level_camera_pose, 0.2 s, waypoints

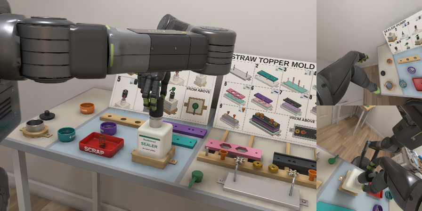R 13 330 880, -1 100 -1, -45 -1 -89, 54, tips 15 12 125, 24 82 126, 7 82 126, -10 40 66, -21 39 60. L -313 45 1028, 0 100 0, -2 -1 -100, 96, tips 15 12 123, 21 -106 124, 4 -106 125, -13 -107 122, -28 -104 102. Camera 516, 2 36 93, 100 -5 0
R503583470499600499455499411054t500500500i500500500m500500500r500500500l500500500 L422511507500600500498499400096t500500500i500500500m500500500r500500500l500500500

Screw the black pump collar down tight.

R504583470500600500455500411053t500500499i500499500r500500499l500500499 L422511507500600500498500400096
